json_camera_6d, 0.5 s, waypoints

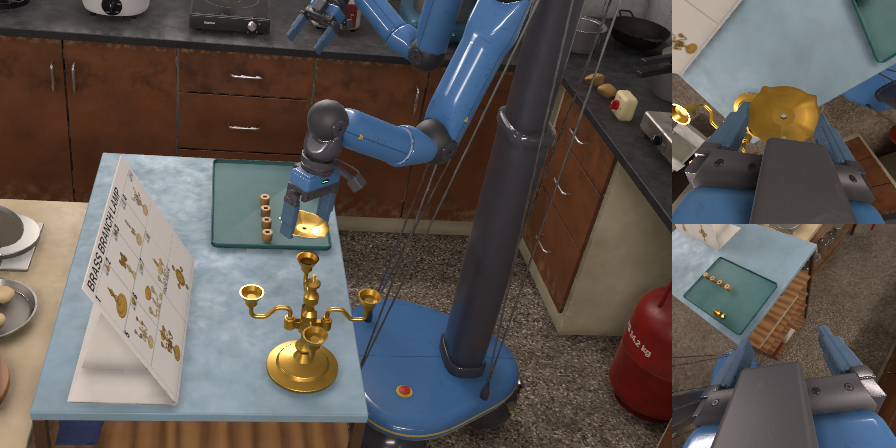R -85 -503 2242, -58 81 -11, -74 -45 50, 94. L -60 -1 1596, -20 84 50, 66 -26 71, 90. Base. Camera 1126, 12 -82 -56
{"right": {"position": [-0.085, -0.503, 2.242], "rotation": [-0.358, -0.372, -0.857, -0.735, -0.453, 0.504], "gripper": 0.094}, "left": {"position": [-0.060, -0.001, 1.596], "rotation": [-0.726, -0.474, 0.498, 0.657, -0.263, 0.706], "gripper": 0.090}, "base": [0.000, 0.000, 0.000]}

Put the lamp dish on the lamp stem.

{"right": {"position": [-0.085, -0.503, 2.242], "rotation": [-0.358, -0.372, -0.857, -0.735, -0.454, 0.504], "gripper": 0.094}, "left": {"position": [-0.040, 0.038, 1.468], "rotation": [-0.733, -0.452, 0.509, 0.658, -0.279, 0.700], "gripper": 0.083}, "base": [0.000, 0.000, 0.000]}
